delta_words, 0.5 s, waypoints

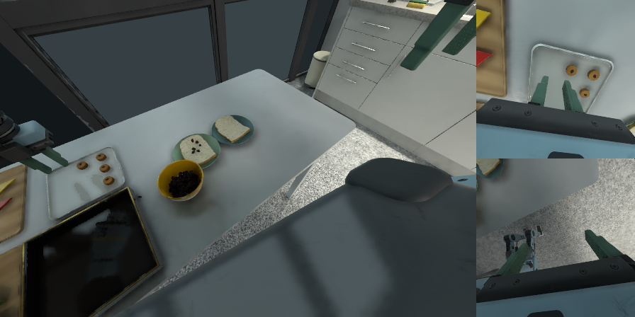R 318 107 287, 0 100 0, 89 0 45, 110. L -515 374 243, 0 100 0, 80 0 60, 29. Base. Camera 439, 0 81 58, 100 0 0

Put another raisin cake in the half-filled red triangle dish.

R right 0 tipaway 0 L right 17 down 13 away 34 tipaway 0
